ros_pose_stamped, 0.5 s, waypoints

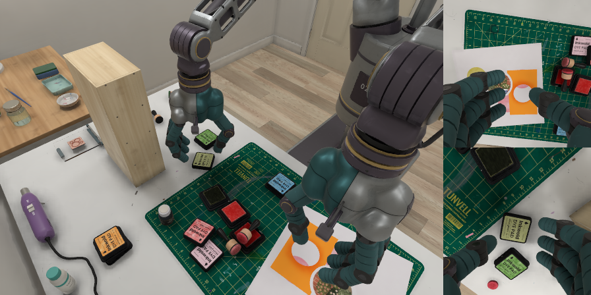R 915 -199 69, 0 0 -100, 76 -65 0, 78, tips 0 -54 232, 37 51 235, 0 52 234, -37 52 235. L 979 259 185, 13 1 -99, 13 -99 1, 44, tips 0 38 232, 37 -35 235, 0 -35 235, -37 -35 234. Camera 1273 311 707, -46 -52 -72, -74 67 -1
right_pose: {position: {x: 0.9148, y: -0.1990, z: 0.0688}, orientation: {x: -0.908, y: -0.418, z: 0.000, w: 0.000}}
right_gripper: {position: 0.0775}
right_thumb: {thumb_x: 0.0000, thumb_y: -0.0537, thumb_z: 0.2318}
right_index: {index_x: 0.0368, index_y: 0.0515, index_z: 0.2346}
right_middle: {middle_x: 0.0000, middle_y: 0.0522, middle_z: 0.2343}
right_ring: {ring_x: -0.0368, ring_y: 0.0516, ring_z: 0.2348}
left_pose: {position: {x: 0.9792, y: 0.2592, z: 0.1851}, orientation: {x: -0.996, y: -0.064, z: -0.067, w: 0.001}}
left_gripper: {position: 0.0443}
left_thumb: {thumb_x: 0.0000, thumb_y: 0.0375, thumb_z: 0.2319}
left_index: {index_x: 0.0368, index_y: -0.0346, index_z: 0.2347}
left_middle: {middle_x: 0.0000, middle_y: -0.0351, middle_z: 0.2351}
left_ring: {ring_x: -0.0368, ring_y: -0.0348, ring_z: 0.2344}

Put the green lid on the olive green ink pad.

right_pose: {position: {x: 0.9094, y: -0.1989, z: 0.0371}, orientation: {x: -0.947, y: -0.320, z: 0.002, w: 0.001}}
right_gripper: {position: 0.0737}
right_thumb: {thumb_x: 0.0000, thumb_y: -0.0532, thumb_z: 0.2317}
right_index: {index_x: 0.0369, index_y: 0.0495, index_z: 0.2346}
right_middle: {middle_x: 0.0000, middle_y: 0.0507, middle_z: 0.2343}
right_ring: {ring_x: -0.0369, ring_y: 0.0496, ring_z: 0.2348}
left_pose: {position: {x: 0.9791, y: 0.2593, z: 0.1850}, orientation: {x: -0.996, y: -0.064, z: -0.069, w: -0.002}}
left_gripper: {position: 0.0437}
left_thumb: {thumb_x: 0.0000, thumb_y: 0.0371, thumb_z: 0.2318}
left_index: {index_x: 0.0369, index_y: -0.0341, index_z: 0.2348}
left_middle: {middle_x: 0.0000, middle_y: -0.0348, middle_z: 0.2350}
left_ring: {ring_x: -0.0369, ring_y: -0.0349, ring_z: 0.2344}
